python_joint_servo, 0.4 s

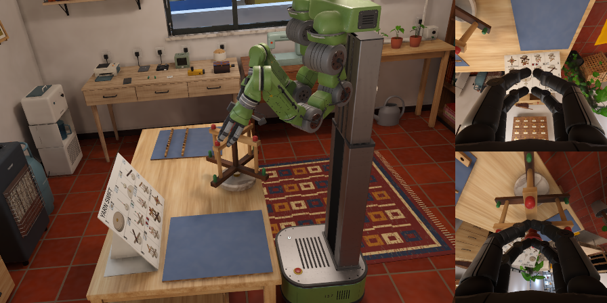R joints -21 -29 50 124 121 163 -1, 363 -11 325, 32 35 -88, -74 67 0, 0, tips 19 -5 146, 18 5 146, -18 5 146, -18 -5 146. L joints 36 -24 83 83 139 149 1, 467 396 396, 54 -2 -84, 7 100 2, 1, tips 18 10 146, 18 -8 147, -18 -11 146, -18 8 147. Torso joints 838. Base. Camera 467 1594 1032, 0 -87 -50, -100 5 -7
right.servo_j([-0.365, -0.507, 0.871, 2.168, 2.116, 2.853, -0.010])
right.gripper.move(0.000)
right.move_thumb(0.019, -0.005, 0.146)
right.move_index(0.018, 0.005, 0.146)
right.move_middle(-0.018, 0.005, 0.146)
right.move_ring(-0.018, -0.005, 0.146)
left.servo_j([0.626, -0.424, 1.452, 1.442, 2.433, 2.604, 0.020])
left.gripper.move(0.001)
left.move_thumb(0.018, 0.010, 0.146)
left.move_index(0.018, -0.008, 0.147)
left.move_middle(-0.018, -0.011, 0.146)
left.move_ring(-0.018, 0.008, 0.147)
torso.move(0.838)
base.move(0.000, 0.000, 0.000)

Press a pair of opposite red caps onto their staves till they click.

right.servo_j([-0.368, -0.461, 0.747, 2.222, 2.159, 2.799, 0.035])
right.move_thumb(0.019, 0.020, 0.130)
right.move_index(0.018, -0.030, 0.121)
right.move_middle(-0.018, -0.030, 0.121)
right.move_ring(-0.018, 0.030, 0.121)
left.servo_j([0.305, -0.416, 1.440, 1.380, 2.393, 2.577, 0.104])
left.gripper.move(0.000)
left.move_thumb(0.018, 0.004, 0.146)
left.move_index(0.018, -0.004, 0.147)
left.move_middle(-0.018, -0.005, 0.146)
left.move_ring(-0.018, 0.004, 0.147)
